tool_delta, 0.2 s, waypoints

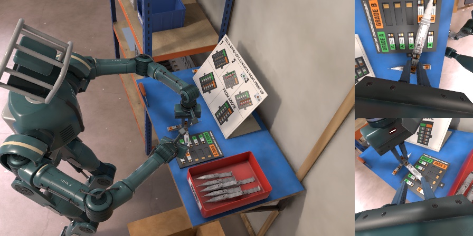R 86 1246 844, 33 66 68, 90 0 -44, 36. L 113 1285 973, 0 100 0, -100 0 -7, 15. Base. Camera 1378, 5 79 62, 100 -6 0

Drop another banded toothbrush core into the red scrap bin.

R501499502 L510495497501500518485 B500500500
